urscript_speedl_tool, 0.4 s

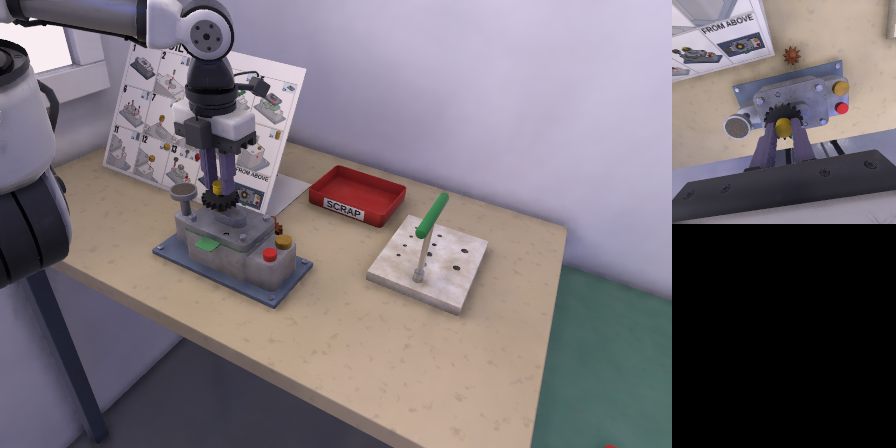R -153 368 608, 0 100 0, 89 0 -46, 21. Base. Camera 517, 4 58 81, 100 -7 0

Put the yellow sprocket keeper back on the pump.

speedl(in_tool([0.000, -0.002, 0.011, 0.00, 0.00, 0.00]), a=5)
rq_move(254)
set_base([0.000, 0.000, 0.000])
